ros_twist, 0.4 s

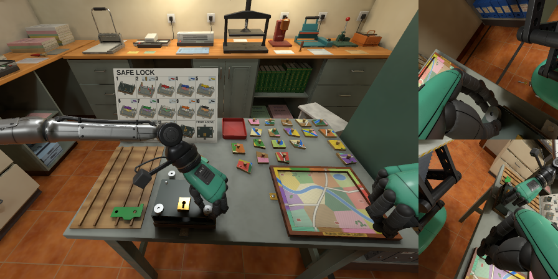R 295 -262 1002, 0 0 -100, -3 100 0, 0, tips 15 58 119, 22 45 123, 5 40 120, -10 42 57, -21 42 52. L 363 42 877, 0 0 -100, 42 91 0, 17, tips 15 -29 124, 24 -61 126, 7 -60 126, -10 -43 56, -22 -42 51. Base. Head 6 34. Camera 142 9 1305, 75 9 -65, 11 -99 -1

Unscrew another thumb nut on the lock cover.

right_twist: {linear: {x: 0.000, y: 0.000, z: 0.000}, angular: {x: 0.00, y: 0.00, z: 0.00}}
right_gripper: {position: 0.000}
right_thumb: {thumb_x: 0.000, thumb_y: 0.000, thumb_z: 0.000}
right_index: {index_x: 0.000, index_y: 0.000, index_z: 0.000}
right_middle: {middle_x: 0.000, middle_y: 0.000, middle_z: 0.000}
right_ring: {ring_x: 0.000, ring_y: 0.000, ring_z: 0.000}
right_little: {little_x: 0.000, little_y: 0.000, little_z: 0.000}
left_twist: {linear: {x: 0.000, y: 0.001, z: -0.002}, angular: {x: 0.02, y: 0.00, z: 1.33}}
left_gripper: {position: 0.002}
left_thumb: {thumb_x: 0.000, thumb_y: 0.000, thumb_z: 0.000}
left_index: {index_x: 0.000, index_y: 0.000, index_z: 0.000}
left_middle: {middle_x: 0.000, middle_y: 0.000, middle_z: 0.000}
left_ring: {ring_x: 0.000, ring_y: 0.000, ring_z: 0.000}
left_little: {little_x: 0.000, little_y: 0.000, little_z: 0.000}
cmd_vel: {linear: {x: 0.000, y: 0.000}, angular: {z: 0.000}}
head: {pan: 0.00, tilt: 0.00}
